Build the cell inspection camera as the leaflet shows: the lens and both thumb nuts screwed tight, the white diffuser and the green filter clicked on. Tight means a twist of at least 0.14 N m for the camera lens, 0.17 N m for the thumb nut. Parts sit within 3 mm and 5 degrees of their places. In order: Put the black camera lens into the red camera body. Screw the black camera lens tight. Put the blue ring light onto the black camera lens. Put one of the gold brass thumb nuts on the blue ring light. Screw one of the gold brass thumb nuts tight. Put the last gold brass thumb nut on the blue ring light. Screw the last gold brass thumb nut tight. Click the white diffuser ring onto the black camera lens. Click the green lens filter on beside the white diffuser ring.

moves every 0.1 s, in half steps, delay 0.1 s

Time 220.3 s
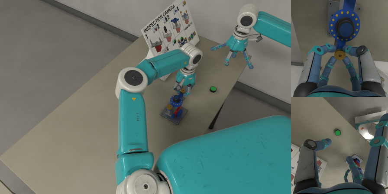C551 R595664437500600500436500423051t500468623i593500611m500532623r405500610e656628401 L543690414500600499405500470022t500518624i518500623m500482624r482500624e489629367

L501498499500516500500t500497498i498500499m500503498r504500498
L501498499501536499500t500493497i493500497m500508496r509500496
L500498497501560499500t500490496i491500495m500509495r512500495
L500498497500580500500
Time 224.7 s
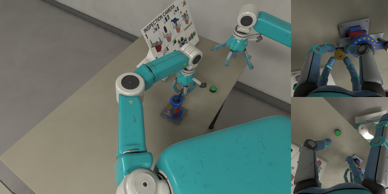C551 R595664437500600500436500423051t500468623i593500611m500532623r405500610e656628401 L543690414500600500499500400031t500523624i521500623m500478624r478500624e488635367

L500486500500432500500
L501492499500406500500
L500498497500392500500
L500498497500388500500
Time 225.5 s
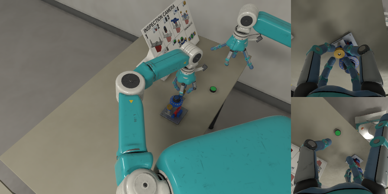C551 R595664437500600500436500423051t500468623i593500611m500532623r405500610e656628401 L543689414500600499598500483030t500521623i521500623m500478624r479500623e488633367

L501498499501386501500
L500498500500388500500
L500498500500388500500
L500496497500386500500
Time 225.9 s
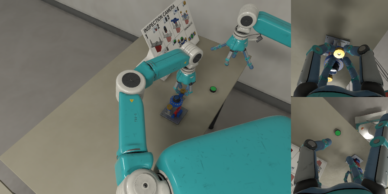C551 R595664437500600500436500423051t500468623i593500611m500532623r405500610e656628401 L543689414500600500579500562030t500521623i521500623m500478624r479500623e488632367

L500496497500386500500
L500498497500386500500
L501498499500386500500
L501496499500386500500
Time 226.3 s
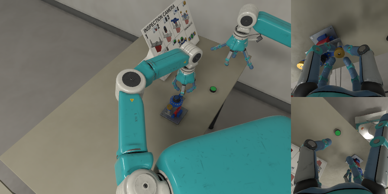C551 R595664437500600500436500423051t500468623i593500611m500532623r405500610e656628401 L543689414500600500506500600030t500521623i521500623m500478624r479500623e488630367

L501496499500388500500
L500498497500386500500
L500498497499386501500
L501496499499388501500e503502500
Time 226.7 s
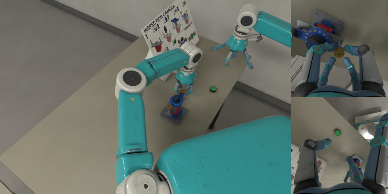C551 R595664437500600500436500423051t500468623i593500611m500532623r405500610e656628401 L543689414500600500429500571030t500521623i521500623m500478624r479500623e488629367

L501496499500388500500
L500498497500386500500
L500502497500404500500
L501508499500428500500
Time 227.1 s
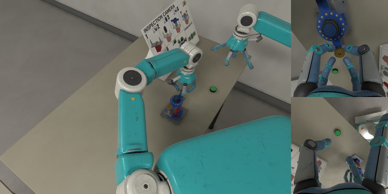C551 R595664437500600500436500423051t500468623i593500611m500532623r405500610e656628401 L543689414500600500400500496030t500521623i521500623m500478624r479500623e488628367

L500508500500458500500
hold
hold
L501498499500500500500t500499500i499500500m500503499r501500500
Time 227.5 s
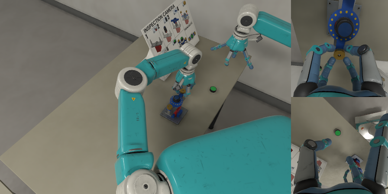C551 R595664437500600500436500423051t500468623i593500611m500532623r405500610e656628401 L543691414500600500404500471030t500521623i521500623m500478624r479500623e488629367

Lt500496500i496500500m500506499r504500500
hold
Lt500495500i496500500m500505500r504500500
Lt500501500i501500500m500504500r505500500
L500496497501514501500t500501500i501500500m500499500
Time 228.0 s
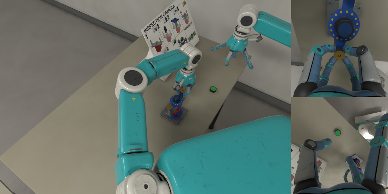C551 R595664437500600500436500423051t500468623i593500611m500532623r405500610e656628401 L543691414500600500404500471022t500518624i519500623m500483623r482500623e489629367

L503498497501534501500t500498499i498500499m500502499r501500499
L501498496500560500500t500494498i492500497m500507497r505500497
L500498497500582500500
L501496499500592500500t500495498m500507497r507500497
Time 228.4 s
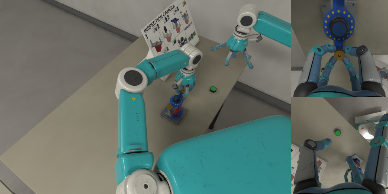C551 R595665437500600500436500423051t500468623i593500611m500532623r405500610e656628401 L543691414500600500400500503021t500518623i518500623m500483623r483500623e488630367

L501496499500596500500
L501496499500596500500
L501496499500598500500t500495498i494500498m500507497
L501496499500598500500
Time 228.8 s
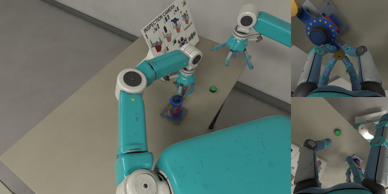C551 R595664437500600500436500423051t500468623i593500611m500532623r405500610e656628401 L543691414500600500426500567020t500517623i518500623m500484623r484500623e488631367

L501496499500596500500i493500497
L500496500501596499500m499508497
L500496500501596499500
L500496500500596500500t500495498i492500497m499509496r507500497
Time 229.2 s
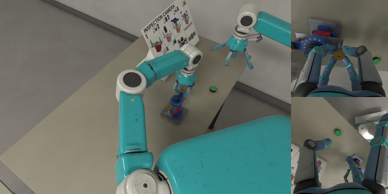C551 R595664437500600500436500423051t500468623i593500611m500532623r405500610e656628401 L543691414500600500489500599020t500517623i518500623m500483623r484500623e488632367

L501496499500596500500m499509496
L501496499500598500500t500494498m499510496r508500497
L500496497501598499500i491500496m499510495r508500496
L501496499501596499500t500494497m499510495
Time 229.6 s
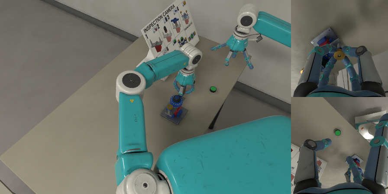C551 R595664437500600500436500423051t500468623i593500611m500532623r405500610e656628401 L543691414500600499557501582020t500517623i517500623m500484623r484500623e488633367

L501496499500596500500m499510495
L501496499500596500500m499510495r508499496
L501496499500596500500
L501496499500598500500i492499496m499510495r508499496
